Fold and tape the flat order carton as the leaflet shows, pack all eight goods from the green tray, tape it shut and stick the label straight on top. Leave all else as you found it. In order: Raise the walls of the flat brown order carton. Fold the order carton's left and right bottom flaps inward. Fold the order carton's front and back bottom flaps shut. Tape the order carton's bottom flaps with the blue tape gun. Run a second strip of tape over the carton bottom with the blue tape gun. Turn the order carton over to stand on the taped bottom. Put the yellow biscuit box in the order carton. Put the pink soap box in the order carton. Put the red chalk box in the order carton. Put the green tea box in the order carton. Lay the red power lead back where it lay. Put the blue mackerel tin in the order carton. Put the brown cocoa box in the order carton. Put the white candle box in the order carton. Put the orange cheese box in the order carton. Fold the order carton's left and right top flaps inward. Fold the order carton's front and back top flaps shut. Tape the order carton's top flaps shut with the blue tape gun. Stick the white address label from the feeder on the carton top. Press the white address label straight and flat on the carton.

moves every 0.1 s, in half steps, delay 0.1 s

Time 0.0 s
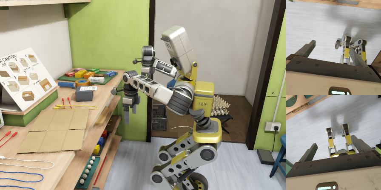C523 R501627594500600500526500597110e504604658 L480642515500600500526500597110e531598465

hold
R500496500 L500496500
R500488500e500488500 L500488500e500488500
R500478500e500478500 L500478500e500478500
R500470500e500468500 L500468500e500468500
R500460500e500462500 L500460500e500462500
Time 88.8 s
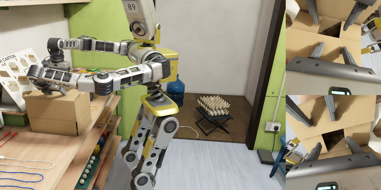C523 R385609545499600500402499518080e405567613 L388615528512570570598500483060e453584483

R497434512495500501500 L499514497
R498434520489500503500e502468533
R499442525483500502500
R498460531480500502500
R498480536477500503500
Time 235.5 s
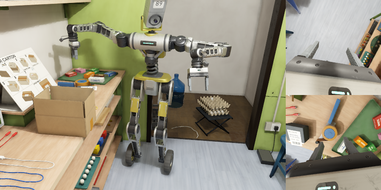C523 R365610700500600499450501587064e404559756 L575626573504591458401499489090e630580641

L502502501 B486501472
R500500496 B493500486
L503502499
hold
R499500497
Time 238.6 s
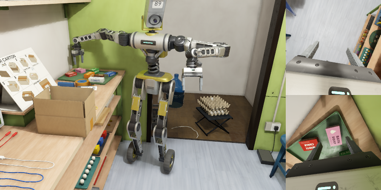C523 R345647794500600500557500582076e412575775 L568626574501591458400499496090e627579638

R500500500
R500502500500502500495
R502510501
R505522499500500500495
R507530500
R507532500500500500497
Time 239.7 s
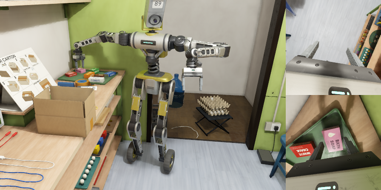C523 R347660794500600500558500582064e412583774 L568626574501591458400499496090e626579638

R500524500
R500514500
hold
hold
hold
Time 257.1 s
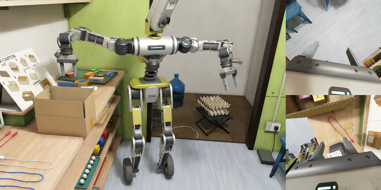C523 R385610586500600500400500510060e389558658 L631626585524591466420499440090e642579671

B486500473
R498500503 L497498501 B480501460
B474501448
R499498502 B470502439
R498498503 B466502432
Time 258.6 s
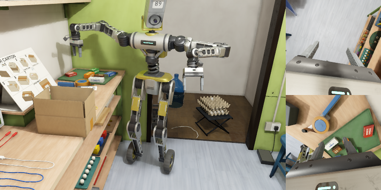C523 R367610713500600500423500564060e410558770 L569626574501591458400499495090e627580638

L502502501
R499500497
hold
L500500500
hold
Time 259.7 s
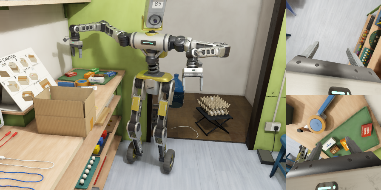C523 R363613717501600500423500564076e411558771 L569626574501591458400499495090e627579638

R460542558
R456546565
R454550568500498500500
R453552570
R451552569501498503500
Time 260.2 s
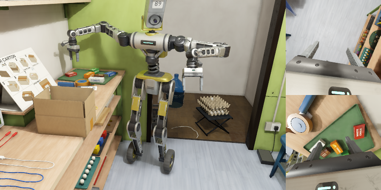C523 R352625733501600500422501563076e412560772 L569626574501591458400499495090e627579638

R451552569
R454552568
R456548565500498500500
R459544559
R465540553
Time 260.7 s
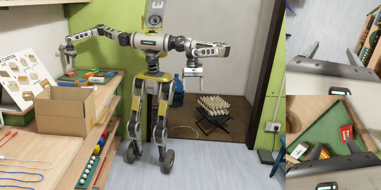C523 R339639752501600500421501562076e407566769 L569626574501591458400499495090e627579638

R469534547
R474526538502498501500
R480520527
R488512516
hold
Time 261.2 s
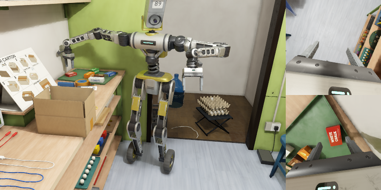C523 R332648764501600500420501561076e401573763 L569626574501591458400499495090e627579638

hold
hold
R504508505500502500495
R507518508
R507526511500502500495
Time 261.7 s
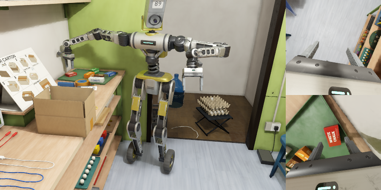C523 R332650765500600500421500561071e400573762 L569626574501591458400499495090e627579638

R506530513
R504534509502500501500
R502536504
R502534501
R500532500
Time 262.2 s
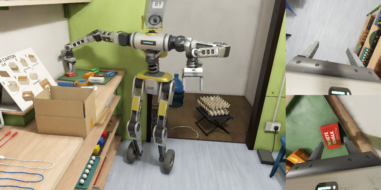C523 R333659768500600501421499562065e400576762 L569626574501591458400499495090e627579638

R499530502
R500526500
R500514500
hold
hold
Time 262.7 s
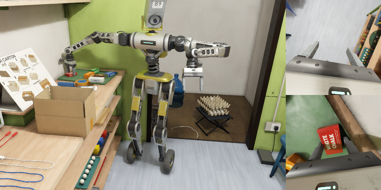C523 R333665768500600501421499562065e398579759 L569626574501591458400499495090e627579638

R500500500500500500495
hold
R500500500500500500495
hold
R500500500500500500495
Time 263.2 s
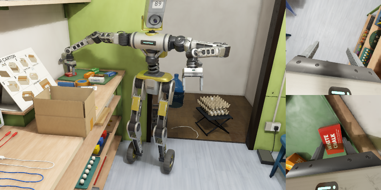C523 R333665768500600501421499562056e398579759 L569626574501591458400499495090e627579638

hold
R500500500500500500495
hold
R500500500500500500504
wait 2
R500482500
R502464501
R503452502
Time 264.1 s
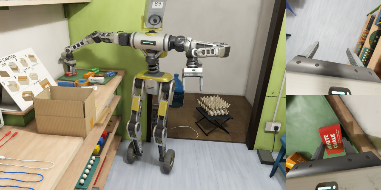C523 R333661768500600501421499562055e399577761 L569626574501591458400499495090e627579638

R500446500
R501448498
R503454495
R509458480
R518464460
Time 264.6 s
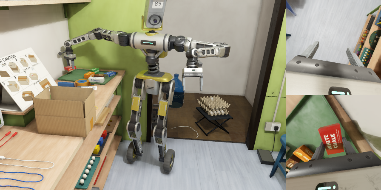C523 R334648766500600501421499562055e403571766 L569626574501591458400499495090e627579638

R529468441
R538468425498502499500
R543468414
R543468409498502499500
R541464413
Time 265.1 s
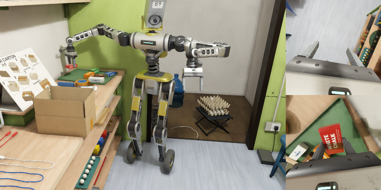C523 R344639745500600501422499563055e409563770 L569626574501591458400499495090e627579638

R539460421
R536458429
R534456432498502499500e500496500
R532456436
R530456436
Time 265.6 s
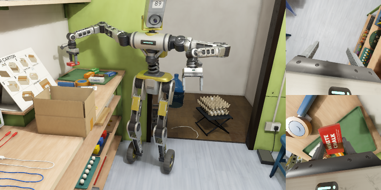C523 R353628727500600500423500563055e410560770 L569626574501591458400499495090e627579638

R529456438
R527456442
R525460448500502500500
R523464451
R520466456
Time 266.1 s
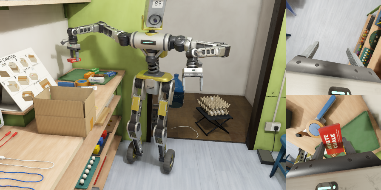C523 R361615710499600500423499564055e406560767 L569626574501591458400499495090e627579638

R518468460
R516470468
R512476475
R508486486
R503496495
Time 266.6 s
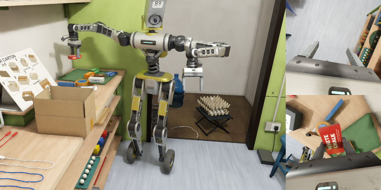C523 R365609702500600500423500564055e403561763 L569626574501591458400499495090e627579638

R500500500498502499500
hold
R500500500500500500500 B501500501
R500500500 B504500507
B509500519
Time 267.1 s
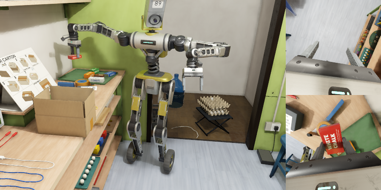C523 R365609701500600500423500564055e403561763 L569626574501591458400499495090e627579638

R499500497 B516500533
L501502498 B523501545
R500500496 L503502499 B529502556
B533502564
B535502570
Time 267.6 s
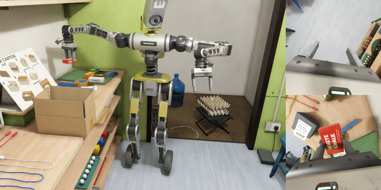C523 R364609660500600500413500549055e390561728 L589626573509591459403499476090e634578648

B536502573
R501500498 B537503574
B536503571
B533502566
R499498502 B529501559
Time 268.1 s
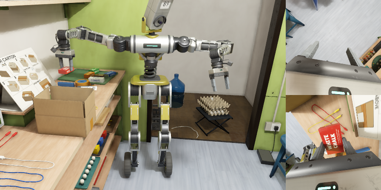C523 R378609602500600500403500524055e384561674 L618626579520591463413499451090e640578663

B525501551
B520501539
R501498503 L500500500 B513501526
B506500513
R497500505 L497498501
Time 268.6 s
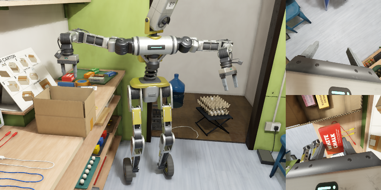C523 R390609576500600500401500511055e386561649 L630626584524591466420499440090e642579670

hold
hold
hold
R501500482
R503500463
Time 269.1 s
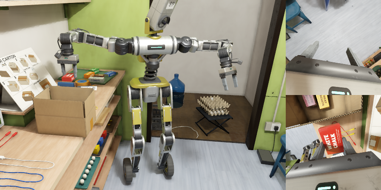C523 R389609577500600500401500511055e386561649 L630626585524591466420499440090e642579671

R503500442
R504500424
R505500411
R506500402
R505500399
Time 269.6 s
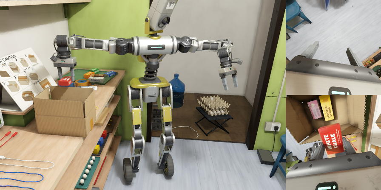C523 R390609554501600500401501511055e387572624 L630626585524591466420499440090e642579671

R505500399
R504500408
R505498420
R505498436
R504498454
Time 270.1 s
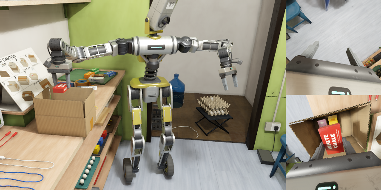C523 R392609533501600501401501511055e397581601 L630626585524591466420499440090e642579671

R501498475499498502500
hold
R498498499
hold
R500502500
R498514499
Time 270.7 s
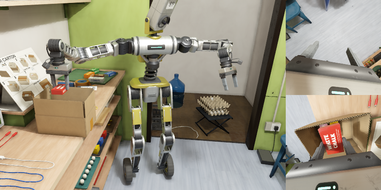C523 R392609528500600500400500510055e401581594 L630626585524591466420499440090e642579671

R497528501e491504511
R496550502
R496566502
R494580503
R493586505
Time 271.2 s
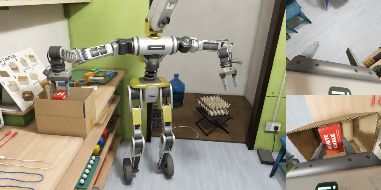C523 R391619528500600500400500510055e399584597 L630626585524591466420499440090e642579671

R493590505
R493590505
R495584504
R499574502
R500554500
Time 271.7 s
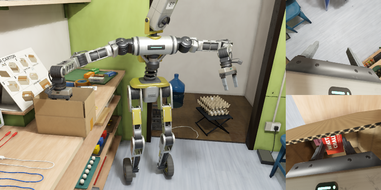C523 R389643529500600500400500510055e398590601 L630626585524591466420499440090e642579671

R500536500
R499518502
hold
hold
hold
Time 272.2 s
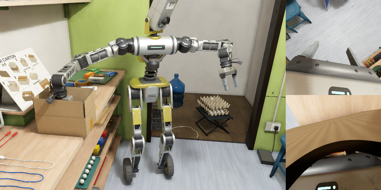C523 R389652530500600500400500510055e399593601 L630626585524591466420499440090e642579671

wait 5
R502502501
R502506501
R500510500
R500510500
R500510500
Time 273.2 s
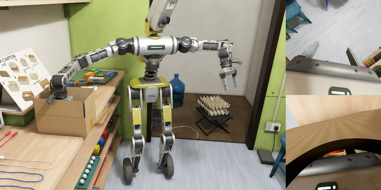C523 R389654530500600500400500510055e399594601 L630626585524591466420499440090e642579671

R502510501
R502512501
R500500500
hold
hold
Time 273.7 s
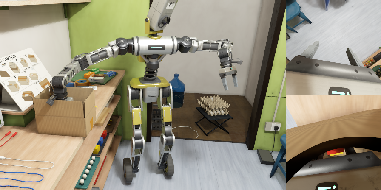C523 R389655530500600500400500510055e399594601 L630626585524591466420499440090e642579671

hold
R500500500
hold
R500500500500500500515
R500500500500500500509
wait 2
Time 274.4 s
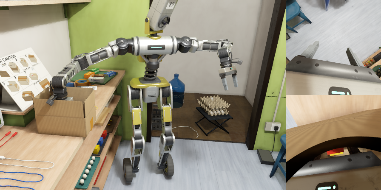C523 R389655530500600500400500510064e399594601 L630626585524591466420499440090e642579671

hold
R500488500
R500470500
R500454500
R500446500
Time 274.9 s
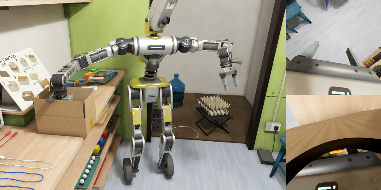C523 R389651530500600500400500510064e399593601 L630626585524591466420499440090e642579671

R500436500
R499430502500500500500
R499422502
R502418501
R502412501
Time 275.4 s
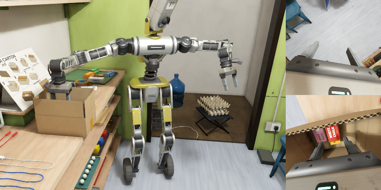C523 R389629530500600500400500510064e397587601 L630626585524591466420499440090e642579671

R501406503
R501416514
R502434529
R500462544500502500500
R500486553500504500500
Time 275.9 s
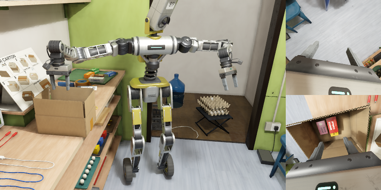C523 R390610536500600500401500510064e395582603 L630626585524591466420499440090e642579671

R498500564499506502500
R496502571497508501500
R494500579497510501500
R494500587498512499500e475428608
R494500591498514499500
